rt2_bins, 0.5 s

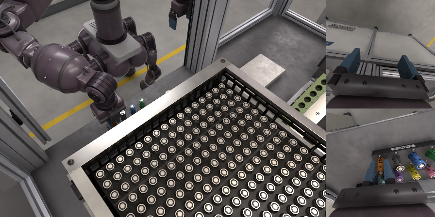R 733 -399 65, 0 1 -100, 0 100 1, 17. L 517 120 108, 0 0 -100, 0 100 0, 94. Camera 1160 -542 744, -43 37 -82, 64 77 2

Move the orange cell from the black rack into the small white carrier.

0 131 151 180 128 128 128 254 128 128 128 128 128 128 0
